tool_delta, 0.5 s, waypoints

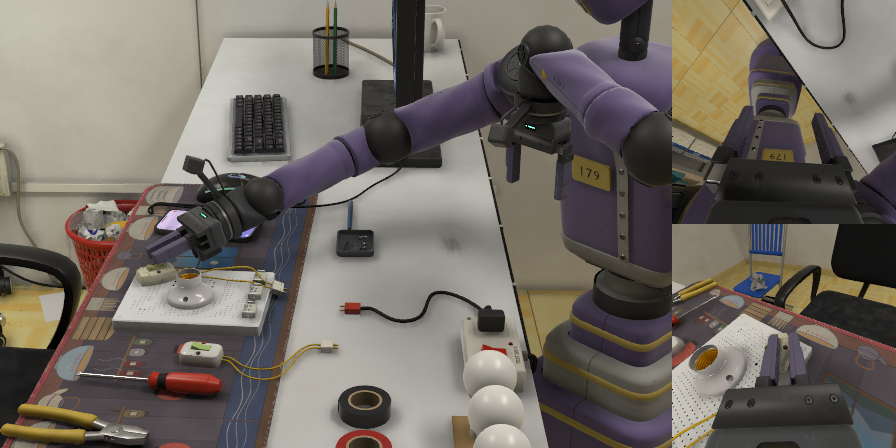R -259 731 1425, -82 23 -53, -54 0 84, 11. L 261 591 1352, 2 100 1, -68 0 73, 68. Camera 784, 0 43 90, 100 1 0

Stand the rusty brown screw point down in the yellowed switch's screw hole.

R538500471500500500500 L500500500500500500500
